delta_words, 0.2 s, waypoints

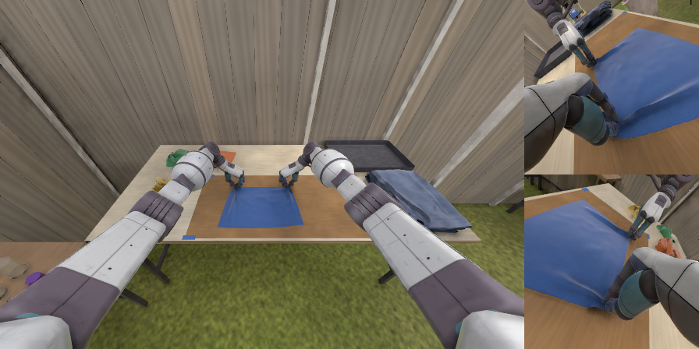R 146 725 708, 0 100 0, -100 0 0, 0, tips 17 46 153, 26 61 154, 6 61 155. L -151 722 705, 0 100 0, -100 0 0, 0, tips 23 -50 151, 30 -69 154, 7 -60 152. Base. Head 0 42. Camera 1551, 0 67 74, 100 0 0

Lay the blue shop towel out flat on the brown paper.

R right 1 down 3 tipleft 1t507527490i502482493m501491495 L down 3 open 1t502481492i499516494m500503498 B500500500 E500500
